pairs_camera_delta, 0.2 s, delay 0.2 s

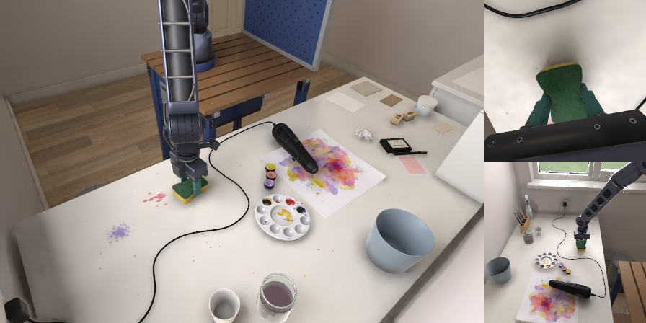R -158 75 896, -6 72 69, 73 50 -47, 48. Camera 1454, 6 -72 -69

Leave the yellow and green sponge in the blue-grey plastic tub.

position x=+11 y=-31 z=-32 rotation rx=+0.1 ry=-0.7 rz=-0.7 grip=-1
